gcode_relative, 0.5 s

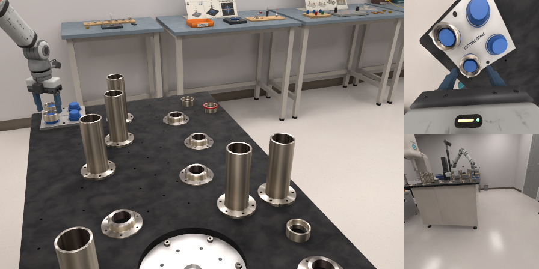R 542 -354 858, 1 -1 -100, -59 -81 0, 69. Base. Camera -863 -377 1420, 81 -35 -46, -39 -92 -1

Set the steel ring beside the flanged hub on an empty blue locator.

G91 G1 X-88.3 Y-11.3 Z64.0 A-3.9 B-4.8 C-4.3 S69.5
